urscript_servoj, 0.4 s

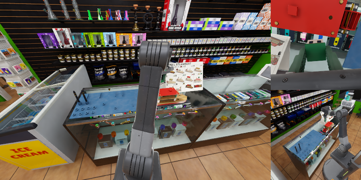R joints 11 35 59 0 86 -39, 601 -167 190, 1 0 -100, -47 88 0, 39. Torso joints 480. Head 4 36. Camera -81 6 579, 81 6 -59, 7 -100 0
servoj([0.1851, 0.6032, 1.0253, 0.0007, 1.5052, -0.6747])
rq_move(165)
set_torso([0.480])
set_head([0.0691, 0.6281])

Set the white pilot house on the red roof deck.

servoj([0.3202, 0.5675, 1.0745, -0.0023, 1.4980, -0.5743])
rq_move(188)
set_head([0.0710, 0.6283])
